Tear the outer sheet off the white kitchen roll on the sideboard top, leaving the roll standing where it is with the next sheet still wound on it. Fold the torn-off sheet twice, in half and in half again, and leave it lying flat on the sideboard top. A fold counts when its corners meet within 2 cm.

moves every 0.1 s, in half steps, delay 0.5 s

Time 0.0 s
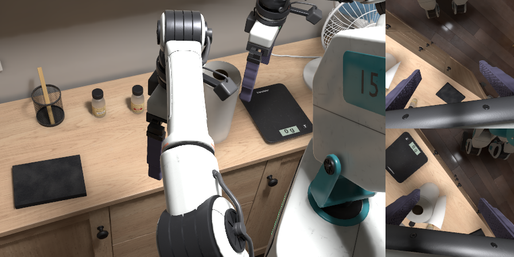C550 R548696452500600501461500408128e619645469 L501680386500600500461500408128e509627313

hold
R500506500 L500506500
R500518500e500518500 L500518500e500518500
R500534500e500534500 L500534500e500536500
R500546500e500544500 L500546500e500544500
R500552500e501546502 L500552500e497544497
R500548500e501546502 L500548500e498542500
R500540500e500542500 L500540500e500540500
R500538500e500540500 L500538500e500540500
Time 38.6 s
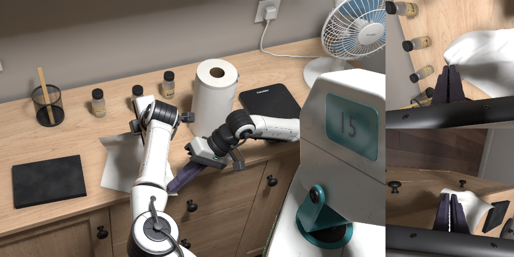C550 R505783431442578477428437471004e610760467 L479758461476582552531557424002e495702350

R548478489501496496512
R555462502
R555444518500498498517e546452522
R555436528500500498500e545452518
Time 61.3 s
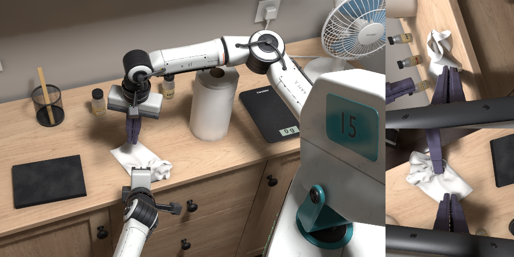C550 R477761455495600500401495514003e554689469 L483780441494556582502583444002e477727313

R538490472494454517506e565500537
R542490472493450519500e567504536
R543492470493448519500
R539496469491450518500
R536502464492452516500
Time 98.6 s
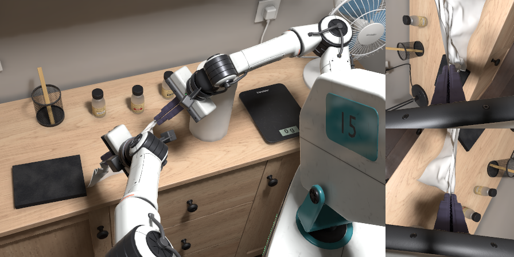C550 R493748463450585516435451559002e595685482 L462748429460578548558563448002e491669325

L500500500
hold
hold
hold
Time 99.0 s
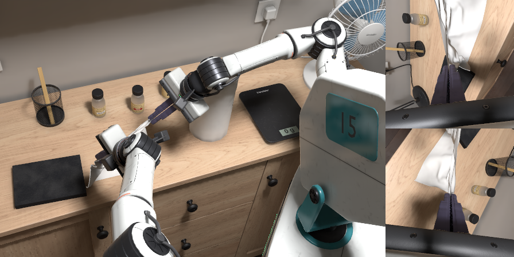C550 R490751466449584518436449557002e593687483 L459751432459577549557564448002e490673328

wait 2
R501502502501504502500 L496502507502504500500
R502502507503510503500 L492502516503508503500
R504506509505516503500 L487504526503514503500
R505508514507520506500 L487508536503520503500
R507508514507522506500 L483508541506524501500
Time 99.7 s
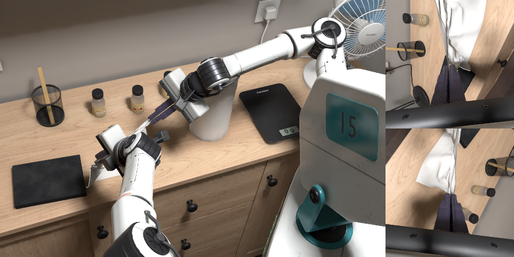C550 R490751466449584518436449557002e593687483 L459751432459577549557564448002e490673328

R507508514507522506500 L485508542508524502500
R507510514509522506500 L484510539507522504500
R507514514511520507500 L488514540507522506500
R507518514511520507500e475512500 L490518539507522504500
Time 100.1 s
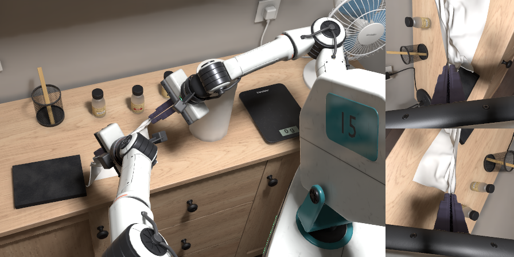C550 R490751467449583524441446560002e592687483 L458752435461575553553566446002e489676329

R505520512509518504500e475518502 L489518536507518504500
R504516507507514504500e478510498 L491514527505514503500
R503510505505510503500 L496510517503510503500
L498504510
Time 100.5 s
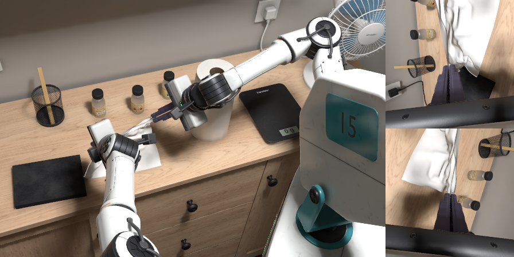C550 R492754470450578538456439566002e588687482 L454754445470572563540569440002e485688331

hold
hold
R500500500
hold
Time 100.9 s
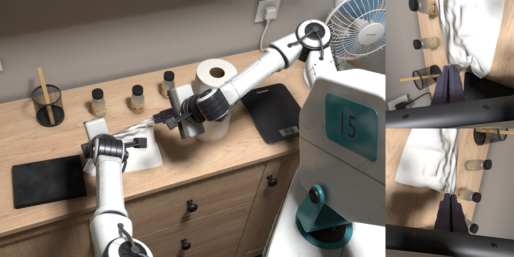C550 R492757472452574548465434567002e584689482 L452757451477569569532572438002e484696333

R501506494501500502500
R503514486 L500500498500502498500
R506522477503498505500 L501502496500504498500
R506528468505496505500 L501504496503504497500
R507532465506496508500 L503504497
